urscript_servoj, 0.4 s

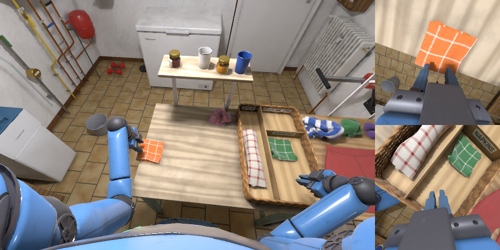R joints 54 -1 122 26 -112 -92, 360 -444 134, 40 15 -91, 73 -66 21, 12. L joints 17 8 99 11 -104 -96, 489 298 53, 11 -16 -98, -98 -16 -9, 42. Torso joints 701. Base. Head 6 54. Camera 103 7 817, 58 6 -81, 10 -99 0
servoj([0.9404, -0.0091, 2.1307, 0.4557, -1.9554, -1.6094]) # right
rq_move(222) # right
servoj([0.3011, 0.1424, 1.7365, 0.1965, -1.8135, -1.6678]) # left
rq_move(142) # left
set_torso([0.701])
set_base([0.000, 0.000, 0.0000])
set_head([0.1003, 0.9460])

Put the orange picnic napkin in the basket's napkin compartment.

servoj([0.4570, 0.1489, 1.7071, 0.4298, -1.8137, -1.5789]) # left
set_base([0.000, 0.000, 0.0001])
